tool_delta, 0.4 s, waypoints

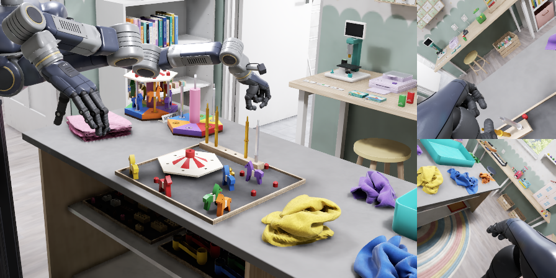R -264 431 1225, 1 100 0, 93 -1 -37, 96, tips 15 -12 123, 21 106 124, 4 106 125, -13 107 122, -28 104 102. L 172 606 1891, 1 100 1, -72 1 -69, 10, tips 18 -29 107, 18 -64 108, 7 -43 74, -10 -40 66, -21 -39 59. Base. Camera 816, 1 35 94, 100 -2 0

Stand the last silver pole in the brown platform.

R500500500500500500500 L505502541499500500499t500500500i500500500m500500500r500500500l500500500 B500500500
